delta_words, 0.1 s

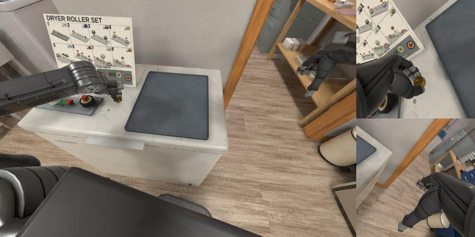R 337 226 287, 0 100 0, 30 0 95, 81, tips 13 -10 103, 18 89 104, 3 89 105, -11 90 102, -24 88 86. L -256 404 404, 0 100 0, 15 0 -99, 17, tips 12 -24 104, 20 -55 106, 5 -53 105, -8 -34 51, -18 -33 46. Base. Camera 1318, 0 81 59, 100 0 0

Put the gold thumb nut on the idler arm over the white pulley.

R right 0 L left 77 up 22 away 4 ccw 12 close 15t502482494i499511497m499508497r500500498l500500498
